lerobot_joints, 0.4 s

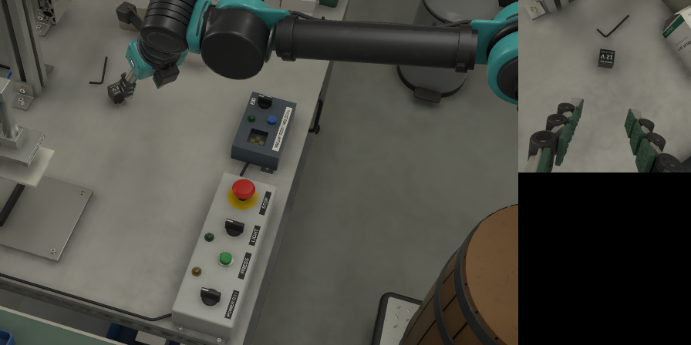R joints -93 42 102 -16 74 48, 237 822 146, 25 29 -92, 74 -68 -1, 50. Camera -562 483 1121, 57 8 -82, 27 -96 9
{"j1.pos": -92.8, "j2.pos": 42.5, "j3.pos": 102.4, "j4.pos": -16.2, "j5.pos": 73.7, "j6.pos": 47.9, "grip.pos": 43}

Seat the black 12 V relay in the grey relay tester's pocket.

{"j1.pos": -90.0, "j2.pos": 49.7, "j3.pos": 104.1, "j4.pos": -16.6, "j5.pos": 70.5, "j6.pos": 41.6, "grip.pos": 43}
